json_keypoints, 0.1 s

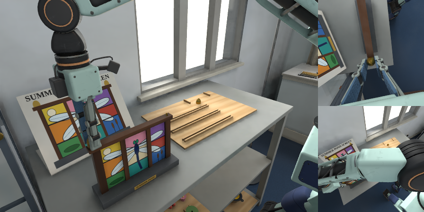R 487 416 215, 0 0 -100, -100 5 0, 25. Base. Camera 83 585 504, 62 -63 -46, -72 -69 -3
{"arm": {"points": [487.2, 416.2, 335.0, 509.5, 415.0, 215.0, 464.2, 417.3, 215.1]}, "base": [0.0, 0.0, 0.000]}

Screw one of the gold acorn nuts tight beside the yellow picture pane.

{"arm": {"points": [486.4, 415.2, 335.0, 502.3, 403.5, 215.0, 468.9, 425.2, 215.1]}, "base": [-0.1, 0.0, 0.000]}
